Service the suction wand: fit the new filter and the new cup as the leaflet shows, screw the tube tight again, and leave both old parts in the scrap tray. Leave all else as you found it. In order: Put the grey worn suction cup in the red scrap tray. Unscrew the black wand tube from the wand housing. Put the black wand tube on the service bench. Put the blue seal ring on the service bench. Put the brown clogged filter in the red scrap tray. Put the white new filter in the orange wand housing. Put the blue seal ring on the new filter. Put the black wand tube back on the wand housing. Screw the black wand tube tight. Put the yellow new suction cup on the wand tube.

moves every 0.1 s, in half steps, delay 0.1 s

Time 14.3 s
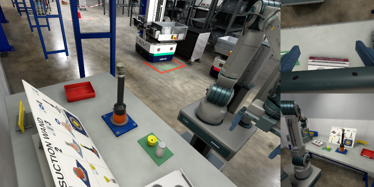C536 R596590328500600500562500421110e616510410

hold
B505500496
B518500486
B534499473
R494502498 B547498462
B552498459
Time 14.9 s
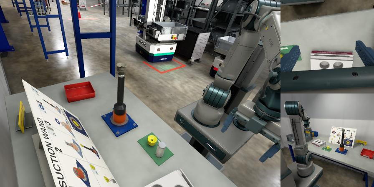C536 R584590324499600500558500418110e610510407

B549498463
B538499471
B522500484
hold
hold
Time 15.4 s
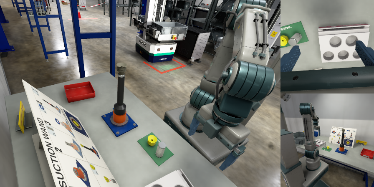C536 R556590318500600500548500413110e589510397

hold
hold
hold
hold
R500496500
R500482500e500482500
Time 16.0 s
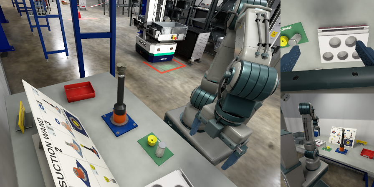C536 R558590318500600500549500413110e590510397

R500464500e500464500
R500452500e500454500
R500450500e500456502
R500452500e500458502
R500462500e500458500
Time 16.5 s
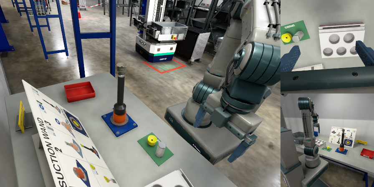C536 R558579318500600500549500413110e590502397

R500478500e500466498
hold
hold
hold
hold
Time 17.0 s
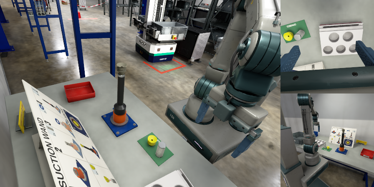C536 R558575318500600500549500413110e590495397

R496498504500502500475
R483490517500506500500
R463480533500512500500
R442474552500520500500
R426472566500524500500
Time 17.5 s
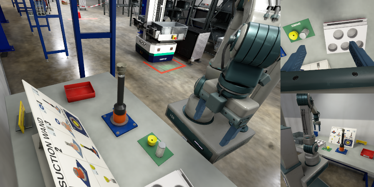C536 R552572323500600500543500410085e591495398

R418474575500528500500
R418474575500532500500
R418476575502536500500
R416476577502538500500
R416476577502540500500
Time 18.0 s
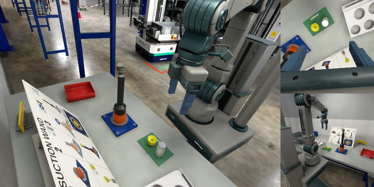C536 R531565342500600500516500401085e593495403

R416476577500540502500
R414478577500540502500
R416480577502538500500
R416480577502536500500
R416482575500534500500
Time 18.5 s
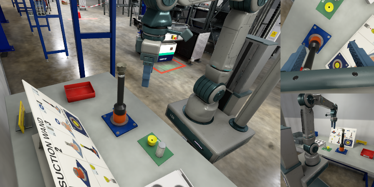C536 R509559362501600500480500402085e588495401

R416482577500532500500
R418484573500528502500
R432490560502522502500
R451496546502516500500
R473500525
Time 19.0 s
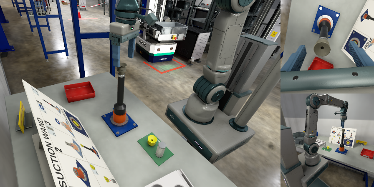C536 R489555380500600500456500410085e575497398

hold
R502500500500500502500
R502500500
hold
R500502502
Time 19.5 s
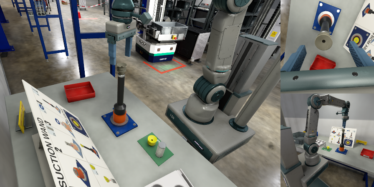C536 R487556382500600500454500411085e572497398

R506514506
R510530512500500500479
R508544510
R502552504
R500546500
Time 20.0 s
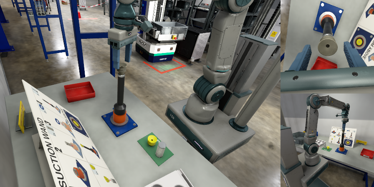C536 R488563384500600500454500411064e574497398

R500532500
R500516500
R500510500
hold
hold
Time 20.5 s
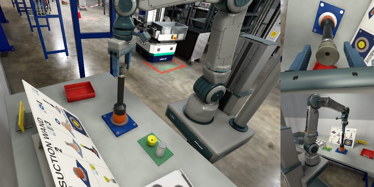C536 R488569384500600500454500411064e573497398

R500500500500500500460
R500500500500500500460
R500500500500500500460
R500500500500500500490
R500500500500500500490
R500500500500500500490
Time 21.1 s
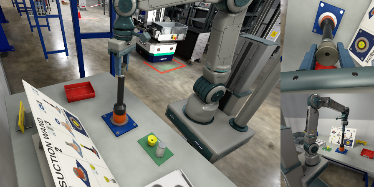C536 R488569383500600500454500411038e573497398

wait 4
R500478500
R498458502
R490458510500504500500
R475478519500508500500
R449504534500512500500
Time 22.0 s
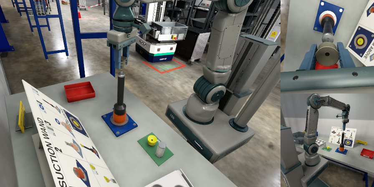C536 R486563385500600500452500412038e573497398

R431524548500516500500
R422542556500522500500
R420550559500528500500
R422556558500532502500
R420560557500534502500
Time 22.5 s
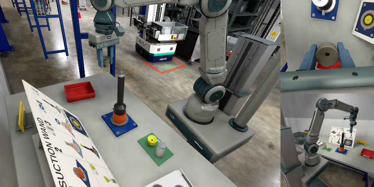C536 R468571398501600500436500423038e556502396

R422562556500536502500
R424564554500538502500
R426564554502538502500
R428566554502538500500
R428570552500538500500
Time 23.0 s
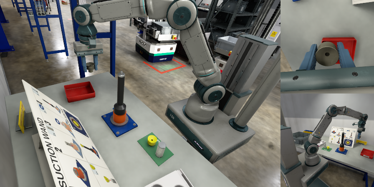C536 R447587412500600500414500448038e534514397

R430574552500536502500
R431576548500532502500
R433578546500530502500
R437582544500526502500
R445584540500522502500
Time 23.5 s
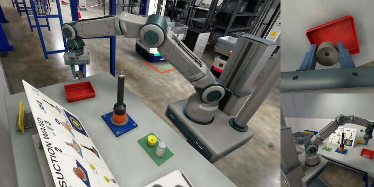C536 R429607425501600500403501477038e514533403

R461578527500514502500
R477566517500508502500
R490536506500504500500
R498512502500502500500
hold
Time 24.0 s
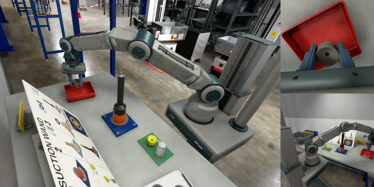C536 R421623431501600500401501486038e504550408

R500498498
R498500498
R494514496
R490530496
R492546496
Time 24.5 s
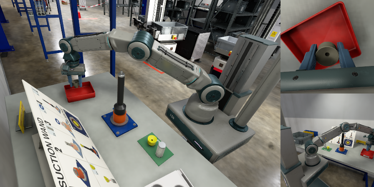C536 R421625430500600500401500486038e504551408

R498554500
R500548500
R502536500
R500518500
hold
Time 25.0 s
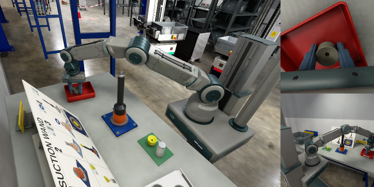C536 R420636430500600500401500487038e502556408

R500506500
hold
R500506500500500500516
hold
hold
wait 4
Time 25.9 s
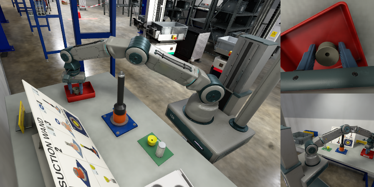C536 R420636430500600500401500487054e501556408

hold
hold
hold
R500482500
R500462500
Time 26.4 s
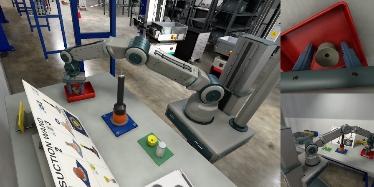C536 R420636430500600500401500487054e501556408

R500448500
R502442498500502500512
R506428490500514500500
R511410480500528500500
R523402463500534500500
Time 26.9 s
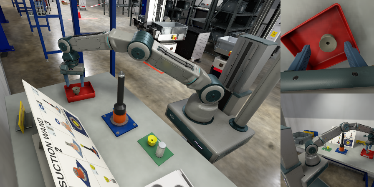C536 R420620429500600500400500493066e504550407

R532404449500536500500
R542406441500538500500
R546412439500538500500
R552416436500540498500
R556420436500540498500
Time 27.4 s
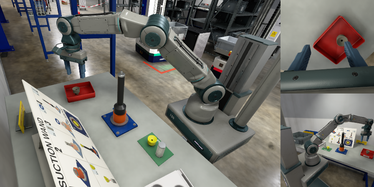C536 R431596415499600500404499527066e515533397

R562422436500540500500
R566426438500540500500
R572428440500540500500
R578432444500538498500
R584436449500538498500
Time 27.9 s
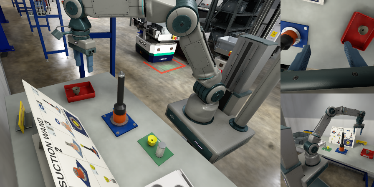C536 R448576398499600500420500560066e533516387

R589440453500540500500
R593446457500540500500
R599450461500538500500
R601462467500538498500
R599478473500538498500
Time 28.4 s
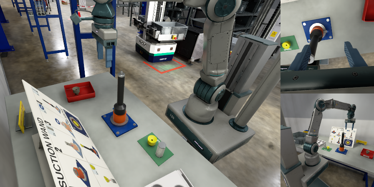C536 R473562387499600500446500584066e558502386

R575506482500536498500
R550530488500532500500
R522550493500520500500
R508560498
R500562500
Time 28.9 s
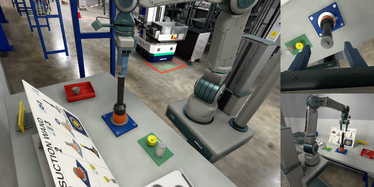C536 R488568384499600500470500595066e574497394

R498558500
R500542500
R500528500
R500516500
R500510500
